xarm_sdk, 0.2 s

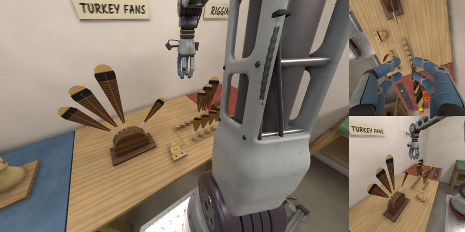R 742 -186 373, 0 1 -100, 95 -31 0, 24, tips 19 -20 146, 18 20 147, -18 20 147, -18 -20 146. Base. Camera 276 147 590, 65 -38 -65, -51 -86 0
arm.set_servo_cartesian([742.2, -185.8, 372.8, -179.8, -0.5, 71.9])
arm.set_gripper_position(163)
arm.move_thumb(18.7, -20.3, 146.5)
arm.move_index(18.4, 19.8, 146.8)
arm.move_middle(-18.4, 19.8, 146.8)
arm.move_ring(-18.4, -19.7, 146.3)
base.move(0.0, 0.0, 0.0)

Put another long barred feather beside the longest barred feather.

arm.set_servo_cartesian([738.0, -228.7, 374.8, -180.3, 0.0, 67.4])
arm.set_gripper_position(161)
arm.move_thumb(18.7, -20.0, 146.3)
arm.move_index(18.4, 19.9, 146.2)
arm.move_middle(-18.4, 20.2, 146.7)
arm.move_ring(-18.4, -20.7, 146.4)
